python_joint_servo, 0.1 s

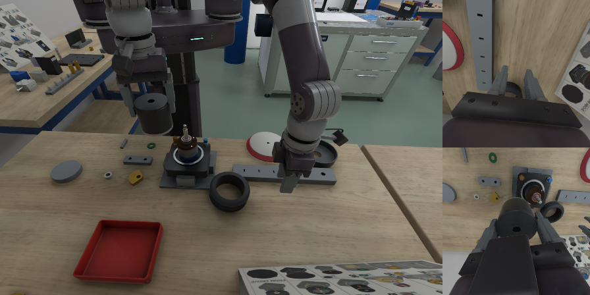R joints -15 18 32 99 1 31 -161, 415 -95 241, 0 1 -100, 9 100 1, 77. L joints -1 73 14 45 0 48 -110, 600 181 96, 0 0 -100, 93 -35 0, 36. Torso joints 881. Base. Camera 851 -71 499, -69 23 -68, 30 95 2
right.servo_j([-0.254, 0.315, 0.564, 1.720, 0.018, 0.540, -2.815])
right.gripper.move(0.077)
left.servo_j([-0.015, 1.273, 0.238, 0.788, -0.002, 0.840, -1.917])
left.gripper.move(0.036)
torso.move(0.881)
base.move(0.000, 0.000, 0.000)

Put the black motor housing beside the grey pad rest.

right.servo_j([-0.139, 0.305, 0.573, 1.736, 0.005, 0.525, -2.920])
right.gripper.move(0.067)
